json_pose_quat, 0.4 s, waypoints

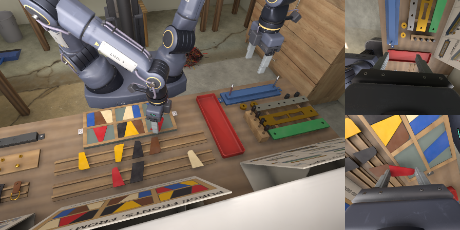R 370 42 46, 0 0 -100, -88 48 0, 68. L 339 391 232, 0 0 -100, 100 0 0, 75. Camera 847 -46 674, -61 18 -77, 26 97 2
{"right": {"position": [0.370, 0.042, 0.046], "rotation": [0.002, -0.512, 0.859, -0.001], "gripper": 0.068}, "left": {"position": [0.339, 0.391, 0.232], "rotation": [0.000, -0.707, -0.707, 0.001], "gripper": 0.075}}

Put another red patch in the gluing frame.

{"right": {"position": [0.352, 0.069, 0.045], "rotation": [0.000, -0.643, 0.766, 0.001], "gripper": 0.065}, "left": {"rotation": [0.000, -0.707, -0.707, 0.000]}}
